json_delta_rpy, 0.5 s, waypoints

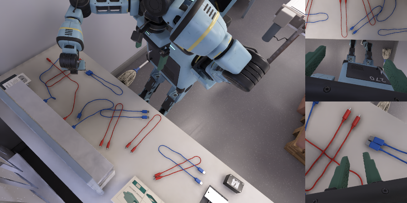R 466 -282 94, -25 -42 -87, -85 52 -1, 27. L 341 133 519, 0 0 -100, 0 -100 0, 110. Base. Camera 685 452 1008, -42 -30 -86, -76 63 15

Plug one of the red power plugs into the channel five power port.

{"right": {"position": {"x": -41.7, "y": -79.6, "z": -17.7}, "rotation": {"roll": 0.2, "pitch": 0.3, "yaw": -38.7}}, "left": {"position": {"x": -0.4, "y": -0.3, "z": 0.4}}, "base": {"forward": -0.1, "left": 0.0, "turn_left": 0.0}}
